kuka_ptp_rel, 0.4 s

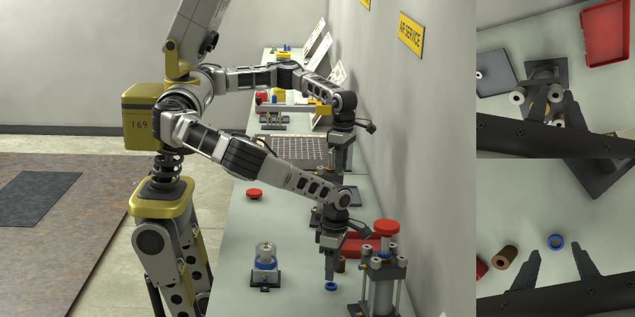R joints 88 48 -117 85 -89 61 -127, 476 -294 54, 0 0 -100, -28 -96 0, 50. L joints 93 21 -97 79 -86 85 -148, 507 82 198, 0 0 -100, -42 -91 0, 24. Torso joints 466. Base. Camera 388 -1694 865, -10 93 -34, 99 11 0

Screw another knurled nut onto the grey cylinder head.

L: PTP_REL {A1 -0.03, A2 0.00, A3 0.03, A4 -0.01, A5 -0.04, A6 0.02, A7 -1.54}
L: GRIP(0.0)
